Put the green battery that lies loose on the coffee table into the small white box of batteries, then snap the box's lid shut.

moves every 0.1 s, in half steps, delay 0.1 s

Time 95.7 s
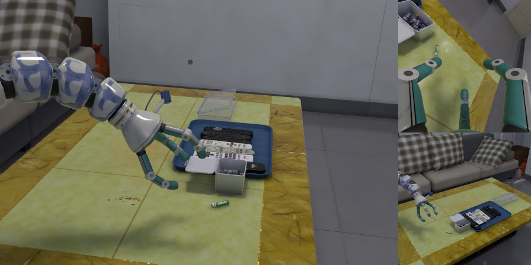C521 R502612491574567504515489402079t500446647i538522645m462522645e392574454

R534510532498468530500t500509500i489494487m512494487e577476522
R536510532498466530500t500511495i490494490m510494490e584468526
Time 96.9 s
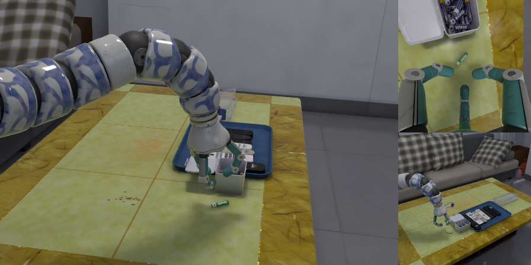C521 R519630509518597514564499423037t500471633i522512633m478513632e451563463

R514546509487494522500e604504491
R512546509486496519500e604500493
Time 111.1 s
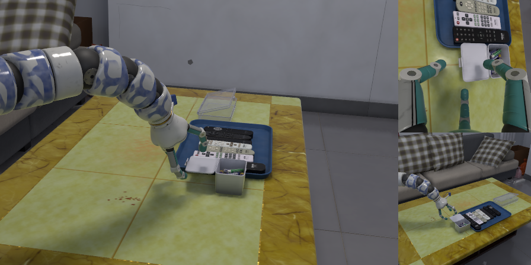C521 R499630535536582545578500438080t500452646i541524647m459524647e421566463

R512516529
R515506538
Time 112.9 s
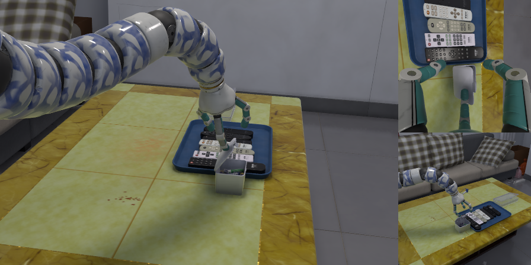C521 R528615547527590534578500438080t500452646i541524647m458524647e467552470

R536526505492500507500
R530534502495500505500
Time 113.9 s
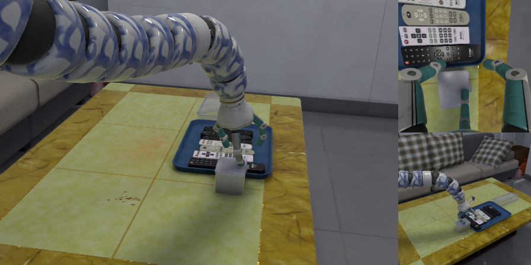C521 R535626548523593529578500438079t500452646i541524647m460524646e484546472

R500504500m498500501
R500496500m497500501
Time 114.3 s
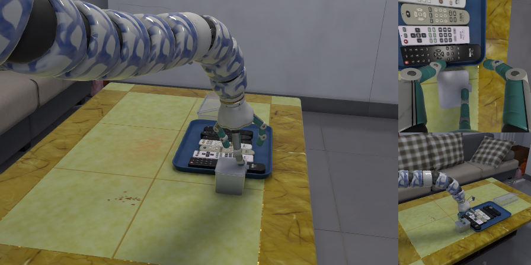C521 R535625548523593529578500438079t500452646i541524647m459524646e484546472

R498464500m498501501
R500472498m500501500
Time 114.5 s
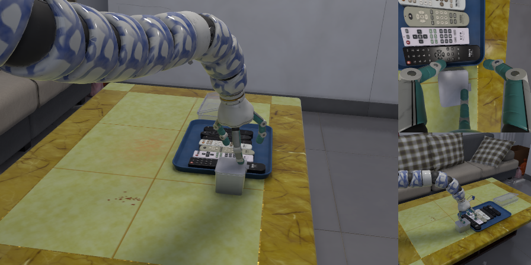C521 R535622548523593529578500438081t500452646i541524647m457524647e483546471

R498486500m501500500
hold
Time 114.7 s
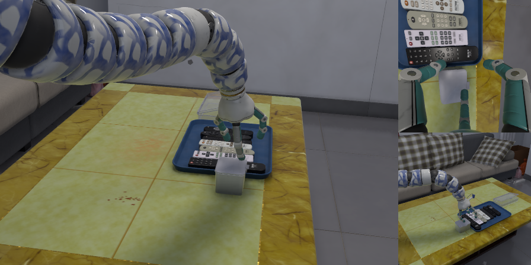C521 R535621548523593529578500438081t500452646i541524647m458525647e483545471

hold
hold
R491464492t500491500i507504500m493504500
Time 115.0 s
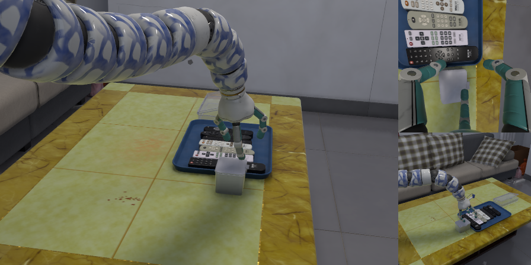C521 R535621548523593529578500438080t500452646i541524647m458524647e483545471

R485432485t500480500i518510500m483510500
R477422473t500469500i527516500m473515500
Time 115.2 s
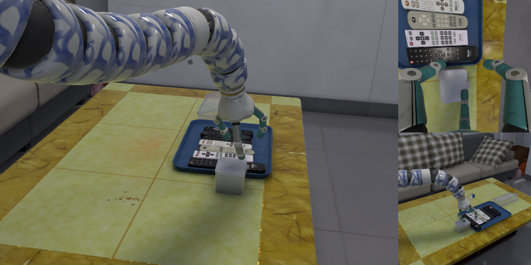C521 R534618547523593529579500438088t500448647i544526647m455526647e480545470

R471432463t500477501i520512501m480512500
R466444458t500486500i514508499m486508499
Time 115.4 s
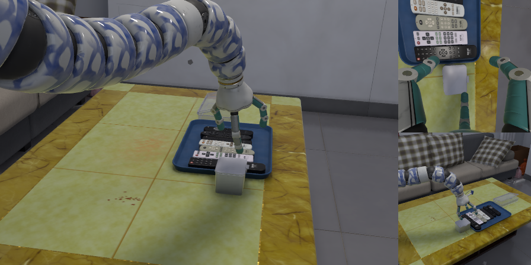C521 R532611545523592530579500438128t500427647i562536648m438536648e475545469

R468454458t500495500
R471462463t500497499
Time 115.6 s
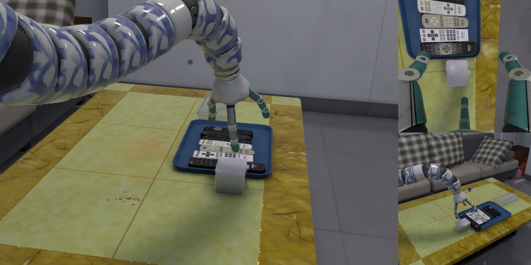C521 R529606541523592531579501438142t500420647i569540647m430540647e468546469

R482476478
R490490490
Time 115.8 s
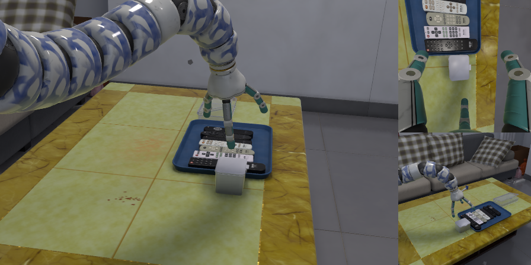C521 R527603538523592530579501438142t500418647i571541647m429541647e464546469

hold
R498496498
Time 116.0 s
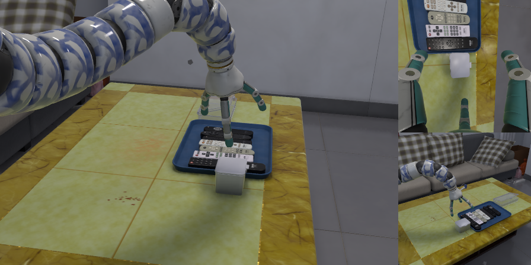C521 R526602537523593530578500438142t500418646i571541647m429541647e464546469

hold
hold
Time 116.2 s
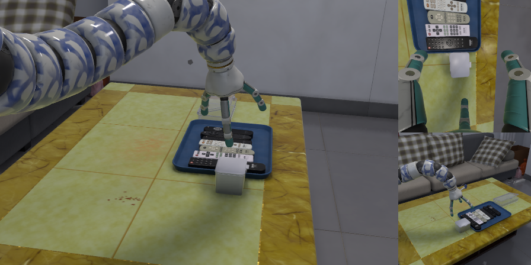C521 R526602537523593529578500438142t500418646i571541647m429541647e464546469

hold
hold
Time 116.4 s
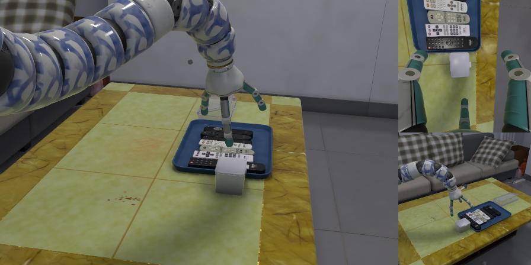C521 R526602537523593529578500438142t500418646i571541647m429541647e464546469

hold
hold
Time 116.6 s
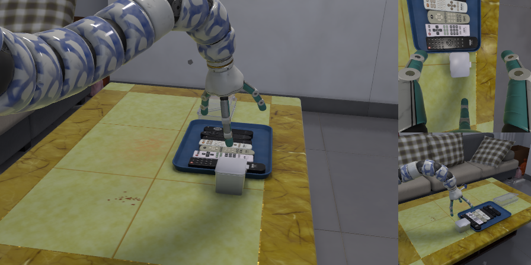C521 R526602537523593529578500438142t500418646i571541647m429541647e464546469

hold
hold
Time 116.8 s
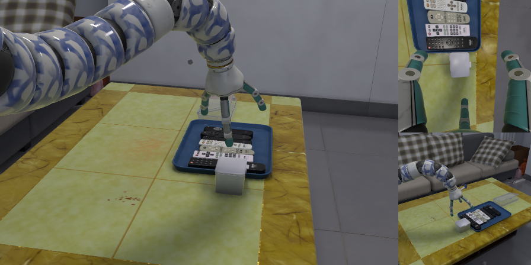C521 R526602537523593529578500438142t500418646i571541647m429541647e464546469

hold
hold
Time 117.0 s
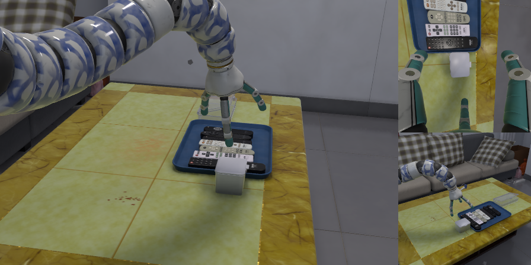C521 R526602537523593529578500438142t500418646i571541647m429541647e464546469

done
